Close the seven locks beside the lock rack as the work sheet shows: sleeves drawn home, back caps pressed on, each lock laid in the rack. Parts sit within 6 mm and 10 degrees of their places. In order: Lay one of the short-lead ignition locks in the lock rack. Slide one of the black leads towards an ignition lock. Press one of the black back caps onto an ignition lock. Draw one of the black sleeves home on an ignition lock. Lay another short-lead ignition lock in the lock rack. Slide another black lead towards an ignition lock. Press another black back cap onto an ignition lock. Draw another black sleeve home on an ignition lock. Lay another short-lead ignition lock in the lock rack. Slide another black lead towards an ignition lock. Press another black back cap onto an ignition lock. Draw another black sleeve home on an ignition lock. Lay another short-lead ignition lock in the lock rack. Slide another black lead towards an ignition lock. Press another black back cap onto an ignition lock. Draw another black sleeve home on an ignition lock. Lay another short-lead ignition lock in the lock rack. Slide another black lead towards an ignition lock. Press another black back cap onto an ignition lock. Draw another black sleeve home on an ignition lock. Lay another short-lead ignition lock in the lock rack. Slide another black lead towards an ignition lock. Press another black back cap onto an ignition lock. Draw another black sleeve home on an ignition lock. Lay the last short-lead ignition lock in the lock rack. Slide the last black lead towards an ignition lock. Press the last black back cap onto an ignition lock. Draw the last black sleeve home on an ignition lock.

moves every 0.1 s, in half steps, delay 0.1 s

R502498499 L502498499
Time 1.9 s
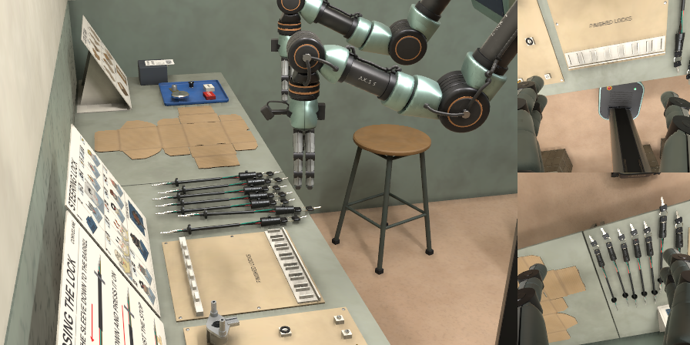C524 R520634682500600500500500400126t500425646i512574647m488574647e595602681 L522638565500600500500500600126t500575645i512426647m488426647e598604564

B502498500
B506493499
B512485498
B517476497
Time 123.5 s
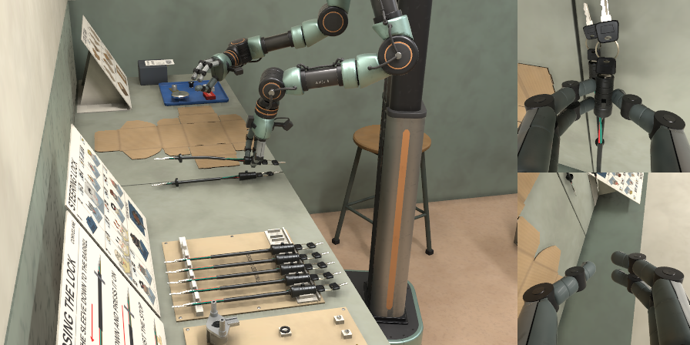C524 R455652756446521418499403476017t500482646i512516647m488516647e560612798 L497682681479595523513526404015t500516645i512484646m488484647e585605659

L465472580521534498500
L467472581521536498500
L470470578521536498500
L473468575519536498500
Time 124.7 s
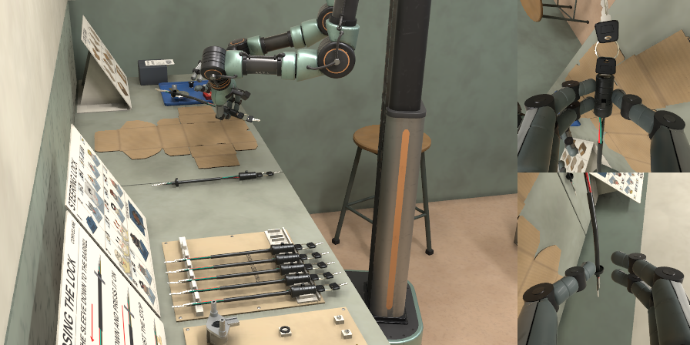C524 R455652757446521418499403476017t500482646i512516647m488516647e561612798 L480663725516576563454562437015t500516645i512484646m488484647e550611681

L497488512506510499500
L500494504
hold
hold
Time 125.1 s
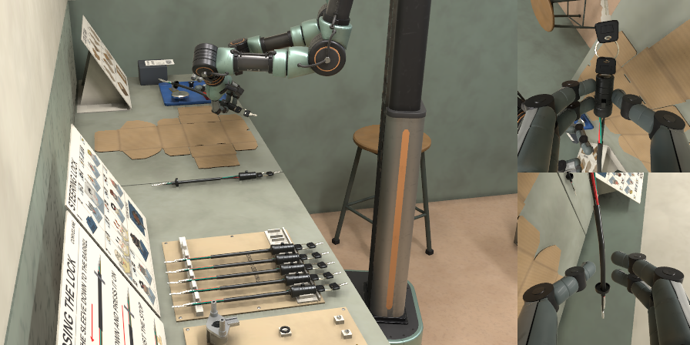C524 R455652757446521418499403476017t500482646i512516647m488516647e561612798 L479660728522573565450565444015t500516645i512484646m488484647e545611683

hold
R497500493
R491504484500502500500
R484506472
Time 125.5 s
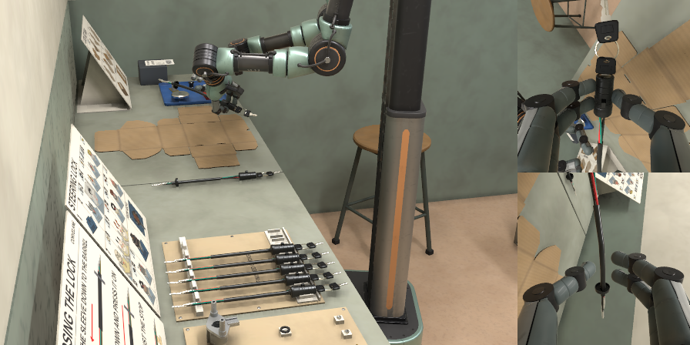C524 R455652756446521418499403476017t500482646i512516647m488516647e560612798 L479660728522573565450565443015t500516645i512484646m488484647e545611683

R481508467497502499500
R484506472
R492504482
R497500493
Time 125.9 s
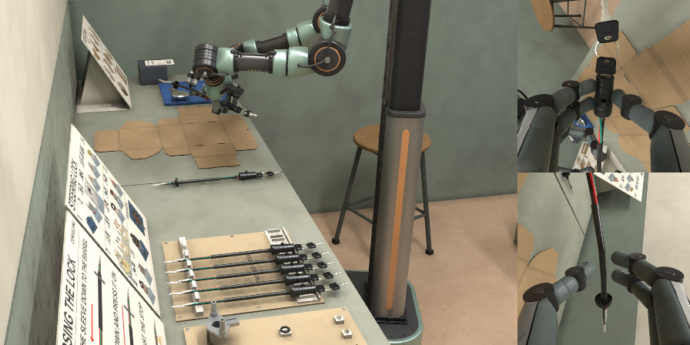C524 R451654750446520419498403477017t500482646i512516647m488516647e556611794 L479660728521573565450565443015t500516645i512484646m488484647e545611683

hold
hold
Rt500505500i500496500m500496500
Rt500506500i500495500m500495500
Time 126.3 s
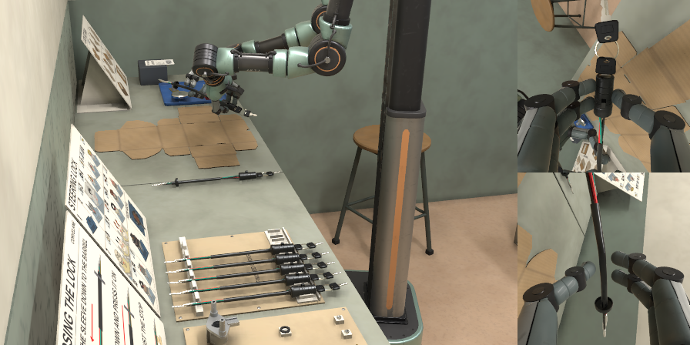C524 R450654750445520419498403477017t500482646i512516647m488516647e555611793 L479660728521573565450565443015t500516645i512484646m488484647e546611683

Rt500506500i500495500m500495500
Rt500506500i500495500m500495500
Rt500506500i500495500m500495500
Rt500502499i500499500m500499500
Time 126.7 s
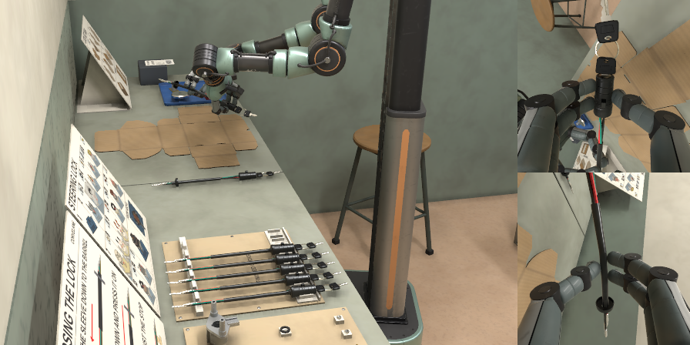C524 R450655750445520419498403477006t500488646i512511647m488511647e555611793 L479660728521573565450565443015t500516645i512484646m488484647e545611683

Rt500505497i500497498m500496498
Rt500509495i500494497m500493497
R504498498t500511494i500492496m500492496
R509500496t500511495
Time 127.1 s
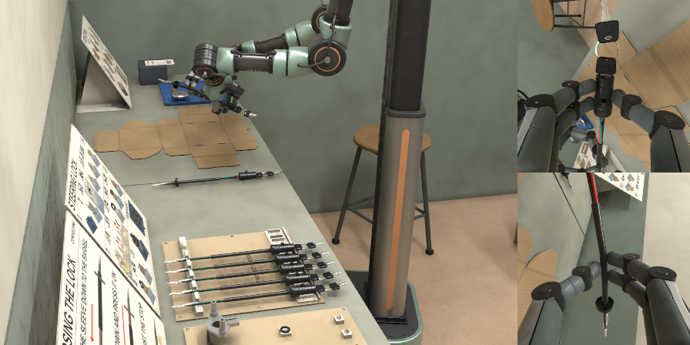C524 R450654750445520419498403477004t500489646i512511647m488511647e555611793 L479660728521573565450565443015t500516645i512484646m488484647e545611683

R518502490
R528504484m500492497
R536506478t500510496
R542506476
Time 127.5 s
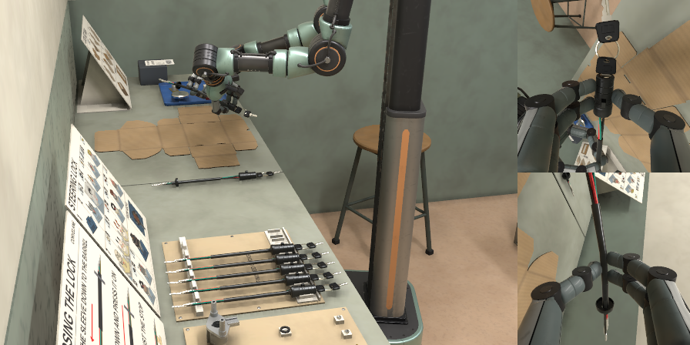C524 R453655748445520419498403477003t500490645i512510646m488510646e558611792 L479660728522573565450565443015t500516645i512484646m488484647e546611683

R540506476
R529504481
R519504488t500508497i500495498m500494498
Rt500503499i500498499m500498499
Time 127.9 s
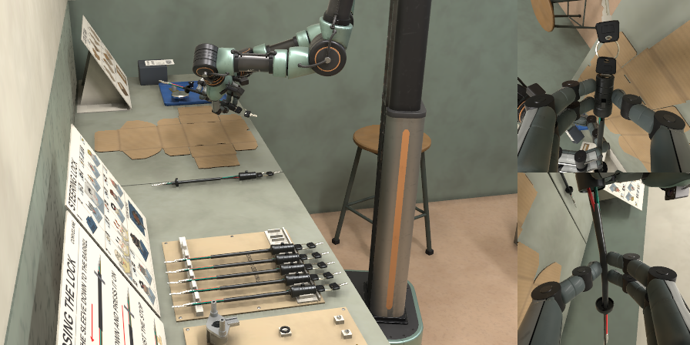C524 R460657743445520419498403477003t500490646i512510646m488510646e564611788 L479660728521573565450565444015t500516645i512484647m488484647e546611683

R506500499t500499500i500501500m500501500
Rt500498500i500502500m500502500 L501496502
Rt500497500i500503500m500503500
Ri500503500
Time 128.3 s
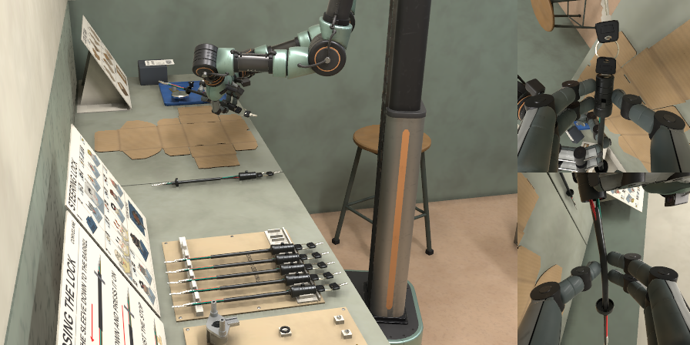C524 R461657743445521419498403477007t500488646i512512646m488512647e565611788 L479660728521573565450565443015t500516645i512484647m488484647e546611683

Rt500497500i500502500
hold
hold
hold
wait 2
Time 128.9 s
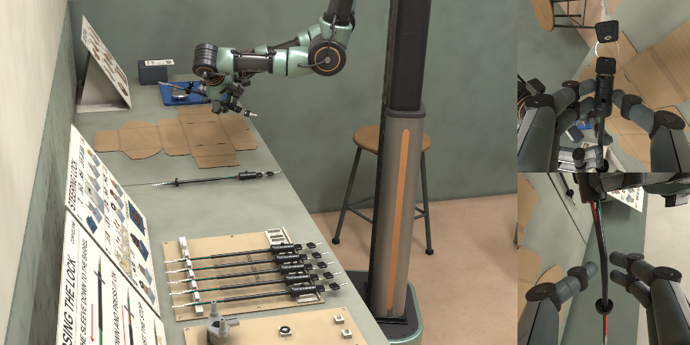C524 R461657743445520419498403477013t500484646i512514646m488514647e565611788 L479660728521573565450565443015t500516645i512484647m488484647e546611683

R511494515
R516490532
R497488549499500498500
R465486556498500494500
R438488559495500493500
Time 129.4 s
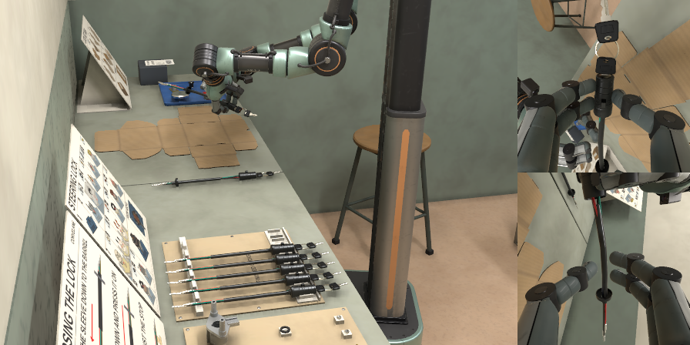C524 R462656748446521419498403477013t500484646i512514646m488514647e567612792 L479660728521573565450565443015t500516645i512484647m488484647e546611683

R426490551495500493500t500502500i500498500m500498500
R430494534t500504498i500498499m500497499
R439496515499500498500t500502500i500498500m500498500
R455502496t500503499i500498500m500498500
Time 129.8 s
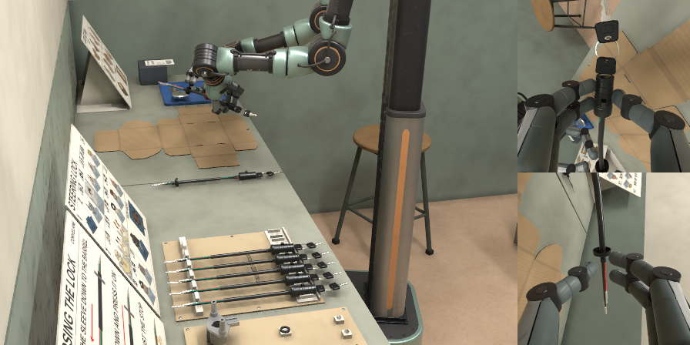C524 R448654758447520418494402480010t500486646i512513646m488513647e553610800 L479660728521573565450565443015t500516645i512484647m488484647e545611683

R472504479t500506498i500496499m500496499
R492504475t500499500i500499500m500500501
R509502476502500499500m500501500
R534502472500494496500
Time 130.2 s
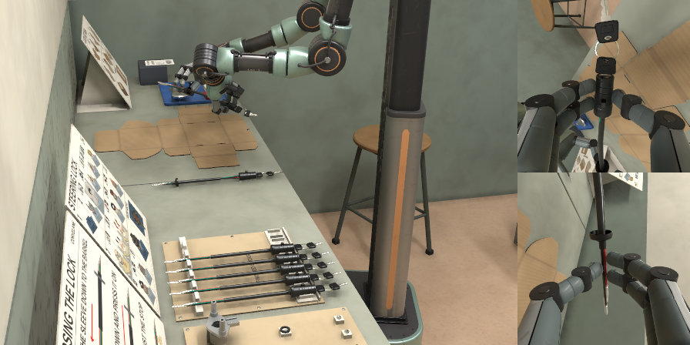C524 R441655756447520418494402480003t500490644i512511646m488510646e544608798 L479660728521573565450565443015t500516645i512484647m488484647e546611683

R551504467500488489500i500501501
R556504467498480481500
R548504469498474475500
R540504472498472475500 Lt500477489m500519491
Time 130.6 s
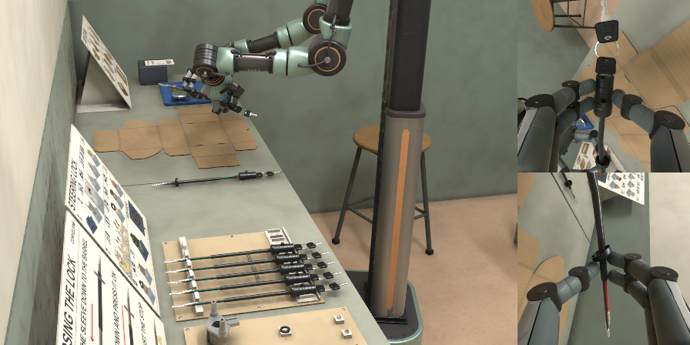C524 R450656750455524414488403479008t500487645i512512647m488512646e549610796 L479660728521573565450565443015t500516645i512484647m488484647e546611683

R540504472497470473500
R542506471497470473500
R544504470497470473500
R544506470497470473500
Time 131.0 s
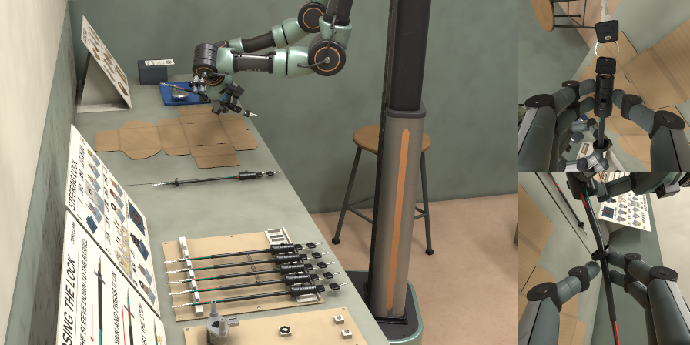C524 R458658744478528407474406477008t500487645i512512647m488512646e544608795 L479660728522573565450565443015t500517645i512484647m488484646e546611683

R542504471498470475500
R532502478498476479500
R523502483500484485500
R518502490501492493500
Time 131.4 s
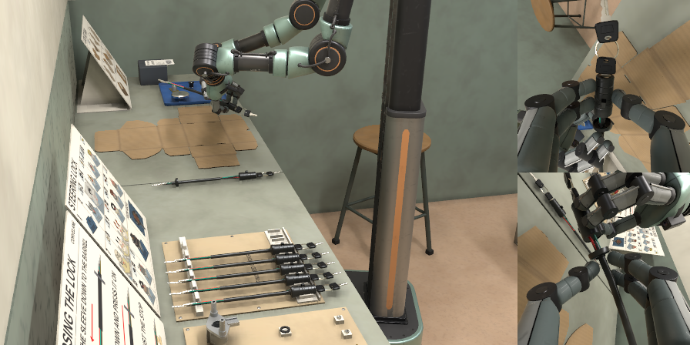C524 R467659738501528404463411473008t500487645i512512647m488512646e537606793 L479660728521573565450565443015t500517645i512484647m488484646e546611683

R518502490
R518502492
R516500491
R514500492
